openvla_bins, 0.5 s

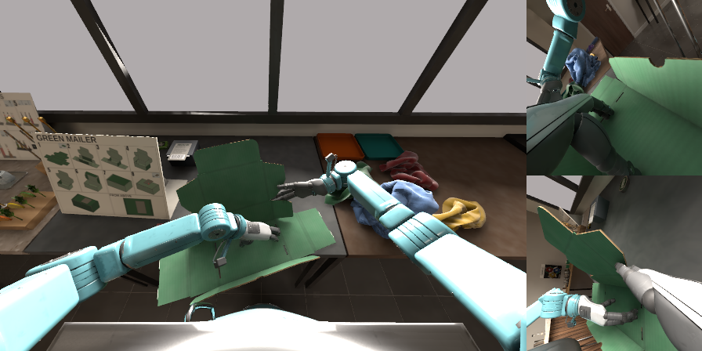R 82 88 552, -65 46 -61, -61 16 77, 29, tips 56 102 77, 27 141 97, 4 152 104. L -14 220 589, 0 57 82, -98 15 -11, 96, tips 15 10 123, 21 -105 124, 4 -106 125. Base. Head 0 49. Camera 1453, 0 -66 -75

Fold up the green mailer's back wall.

135 144 123 167 113 120 71 128 128 128 128 127 129 128 128 128 128 128 128 128 128 128 230 128 128 128 128 128 128 128 128 128 128 128 128 128 128
